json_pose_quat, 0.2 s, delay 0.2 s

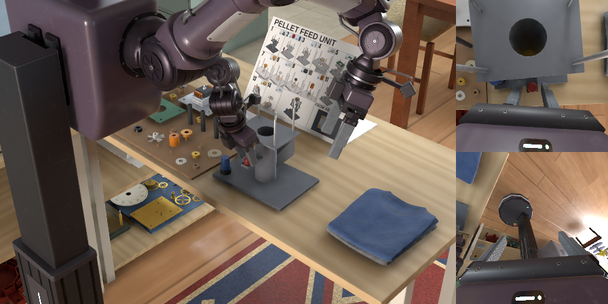R 271 -439 1208, -36 17 -92, -73 -67 16, 110. L 476 -30 879, 34 -4 -94, -13 -99 0, 38. Base. Camera -654 -1083 1914, 59 59 -55, 70 -71 -1
{"right": {"position": [0.271, -0.439, 1.208], "rotation": [0.003, -0.890, 0.408, 0.206], "gripper": 0.110}, "left": {"position": [0.476, -0.030, 0.879], "rotation": [0.010, 0.983, -0.065, 0.173], "gripper": 0.038}, "base": [0.000, 0.000, 0.000]}

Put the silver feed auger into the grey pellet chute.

{"right": {"position": [0.271, -0.439, 1.209]}, "left": {"position": [0.468, -0.028, 0.900]}}
